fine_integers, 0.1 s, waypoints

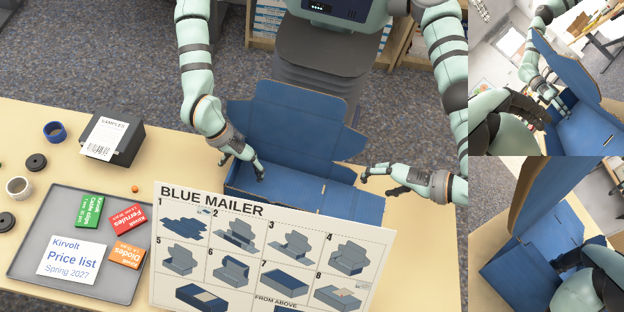R 666 -89 808, 11 0 -99, 0 100 0, 81, tips 13 -11 103, 17 85 105, 4 90 105. L 667 213 923, -3 -42 -91, 7 90 -42, 49, tips 12 -9 104, 18 -70 105, 4 -70 105. Base. Camera 1193 69 1717, -52 -17 -84, -34 94 2
66626,-8880,80770,-57,30340,-50,8060,1278,-1090,10312,1736,8533,10542,360,8985,10541,66705,21299,92252,-1107,-30471,6752,4869,1239,-855,10416,1761,-6988,10516,366,-6981,10506,0,0,0

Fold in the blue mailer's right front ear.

65302,-8968,80779,-55,30352,-49,8060,1270,-1171,10277,1748,8881,10390,358,9007,10537,66715,21303,92156,-1107,-30468,6749,4867,1294,-883,10424,1811,-7016,10587,370,-6992,10484,1240,-2,0
